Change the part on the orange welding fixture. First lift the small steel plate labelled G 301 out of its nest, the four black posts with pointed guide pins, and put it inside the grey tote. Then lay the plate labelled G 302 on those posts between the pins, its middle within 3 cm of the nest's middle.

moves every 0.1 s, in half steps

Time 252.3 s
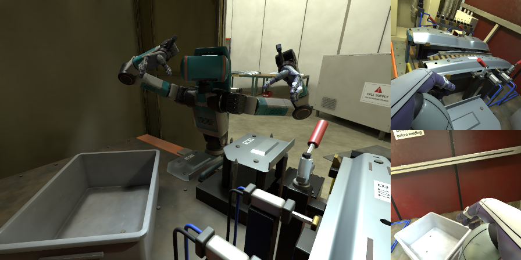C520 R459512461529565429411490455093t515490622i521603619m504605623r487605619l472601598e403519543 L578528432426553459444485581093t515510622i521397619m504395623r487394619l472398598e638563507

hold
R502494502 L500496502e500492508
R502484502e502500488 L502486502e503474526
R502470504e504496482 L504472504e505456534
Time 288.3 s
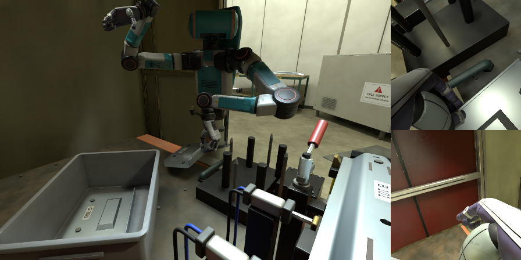C520 R421465476503565424401491487093t515490622i521603619m504605623r487605619l472602598e405500552 L510597454458589514427457552003t517455621i521438622m504437622r488440619l473434608e587542441

hold
hold
L502496502
Lt502472483l500501500
L502484498
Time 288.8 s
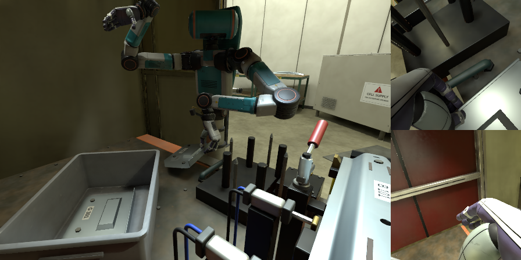C520 R421465476503565424401491487093t515490622i521603619m504605623r487605619l472602598e405500552 L510597454458589514427457552003t517456621i521438622m504437622r488440619l473435608e587542441

L504466494502504504500
L506446492502506506500
L508428490500508508500
L508414486500512508500t501471482m500506498l500501500
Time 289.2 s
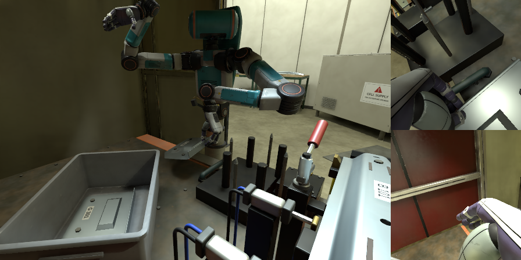C520 R421465476503565424401491487093t515490622i521603619m504605623r487605619l472602598e405500552 L512585452456588516430455556003t517456621i521438622m504437622r488440619l473435608e590537439

L510408484502512506500e524444488
L512404482502512506500e526442489
L514404480500512508500e530444493
L519410476500512508500e540444499
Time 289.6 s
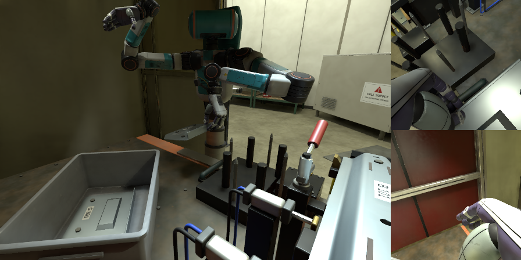C520 R421465476503565424401491487093t515490622i521603619m504605623r487605619l472602598e405500552 L514565447455587520437453562003t516456621i521438622m504437622r488440619l473436608e594526437

L531418465502510506500e554438509
L543430453502506506500
L553448443
L561462439502502504500
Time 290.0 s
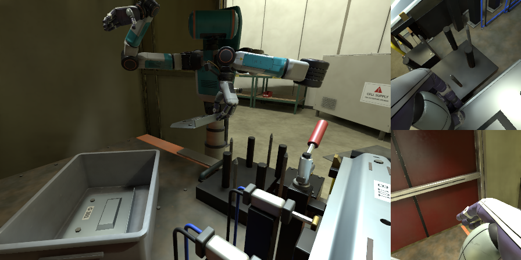C520 R421465476503565424401491487093t515490622i521603619m504605623r487605619l472602598e405500552 L524552436455586522441452565003t516456621i521438622m504437622r488439619l473436608e607514440

L565470437
L569478439
L571488439
L573494438
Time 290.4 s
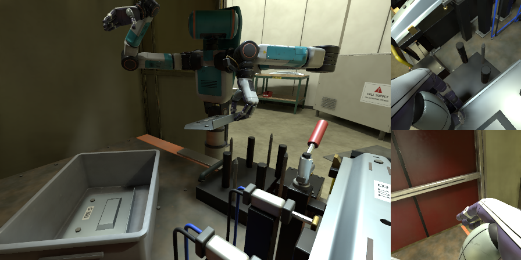C520 R421465476503565424401491487093t515490622i521603619m504605623r487605619l472602598e405500552 L539550423455586523441452565003t516456621i521438622m504437622r488439619l473436608e622502451

L573498438
L573500440
L573502442
L575500440
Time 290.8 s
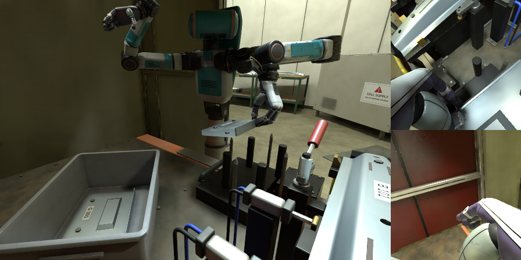C520 R421465476503565424401491487093t515490622i521603619m504605623r487605619l472602598e405500552 L555551409455586523441452565003t516456621i521438622m504437622r488439619l473436608e629493460

L575500438
L569504443
L561508451
L549508461e504506504
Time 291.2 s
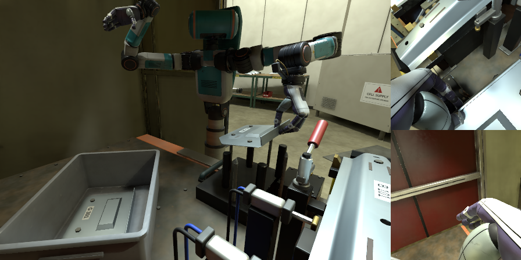C520 R421465476503565424401491487093t515490622i521603619m504605623r487605619l472602598e405500552 L569553397455586523441452565003t516456621i521437622m504437622r488439619l473436608e631489464

L535508471e502510500
L518504484e500500500
L506498496e500500500
L502494500e500502500
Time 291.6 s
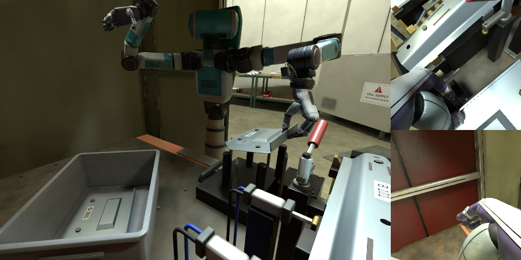C520 R421465476503565424401491487093t515490622i521603619m504605623r487605619l472602598e405500552 L573555394455586523441452565003t516456621i521437622m504437622r488439619l473436608e631491464

Le500500500
L502494502502500504500
L500494502
hold
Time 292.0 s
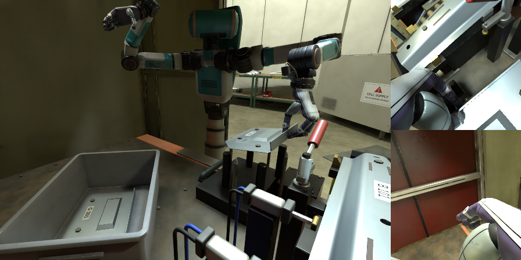C520 R421465476503565424401490487093t515490622i521603619m504605623r487605619l472602598e405500552 L573555394454586523441452565004t516456621i521437622m504437622r488439619l473436608e632491464

L500498502504498504500
L498502500506498508500
L498504500508498508500
L498506500508498508500
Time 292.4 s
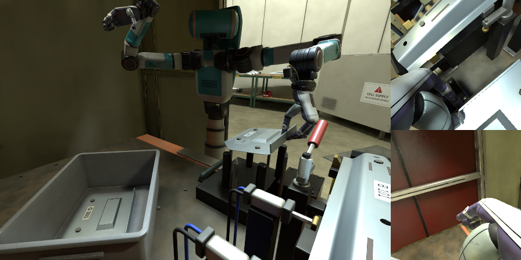C520 R421465476503565424401490487093t515490622i521603619m504605623r487605619l472602598e405500552 L572556394452584525442448562004t516456621i521437622m504437622r488439619l473436608e631491463

L500510500508498508500
L500512500
L502512500504500506500
L502514500504500506500
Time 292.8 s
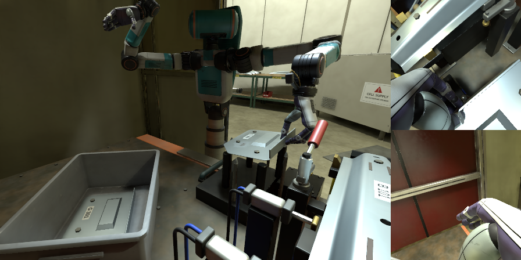C520 R421465476503565424401491487093t515490622i521603619m504605623r487605619l472602598e405500552 L572560393449582527443444560004t516456621i521437622m504437622r488439619l473436608e631492462

L502514500504500506500
L500514502
L500510500502500504500
L502510502
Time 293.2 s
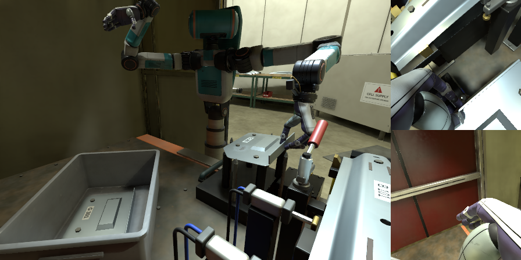C520 R421465476503565424401490487093t515490622i521603619m504605623r487605619l472602598e405500552 L572564393448581528444443560004t516456621i521437622m504437622r488439619l473436608e630493461

L502510502
L502510500
L500510500
L500510502
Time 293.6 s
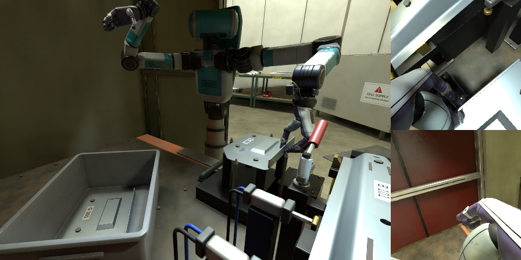C520 R421465476503565424401490487093t515490622i521603619m504605623r487605619l472602598e405500552 L572568393448580529444443560003t515455621i521437622m504437622r488439619l473436608e630493461

L500506502
hold
hold
hold
L502500502500500500500t501485492i500508498m500503499r500502499
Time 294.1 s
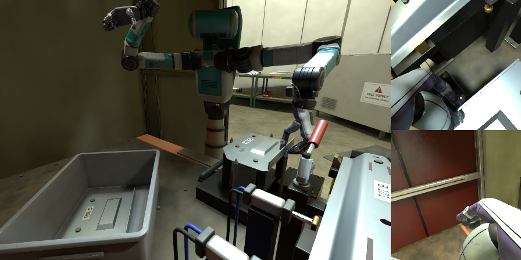C520 R421465476503565424401490487093t515490622i521603619m504605623r487605619l472602598e405500552 L572569394448580528444443560002t515454621i520437622m504437622r488439619l473436608e630494461

L502498504t501500500i500499500m500499500r500501500
L502496502500500500500t500501500r500499500l500499500
L502496502m500499500r500499500
L502494504t500500499i500499500m500499500r500499500l500498500
